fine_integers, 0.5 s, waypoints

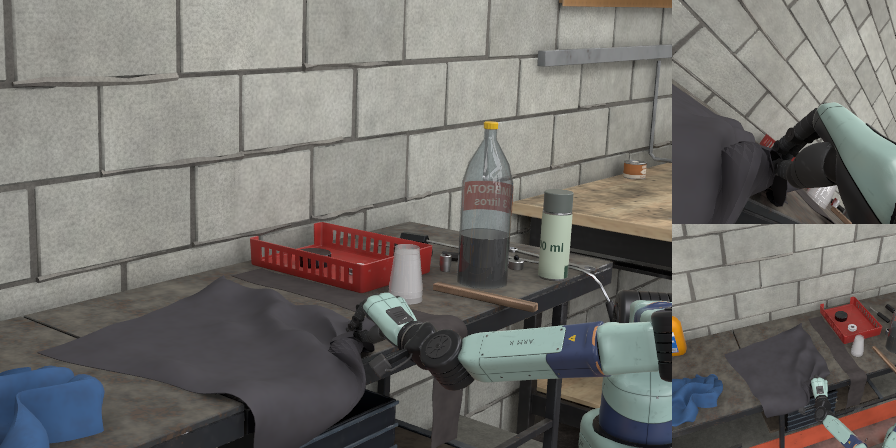R 518 -63 950, 37 -76 -54, 33 -43 84, 0, tips 16 38 126, 25 52 126, 7 52 127, -10 43 56, -22 41 51. Camera 687 1647 1524, -7 -97 -22, -100 7 2
51815,-6340,95049,20613,5928,1998,0,1646,3837,12570,2535,5156,12614,686,5156,12742,-1004,4264,5575,-2172,4135,5105

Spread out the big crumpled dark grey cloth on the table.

50034,-4252,94184,20826,5067,2797,12,2084,8242,10063,1709,2984,11551,352,2922,11273,-1016,4290,5536,-2102,4059,5143
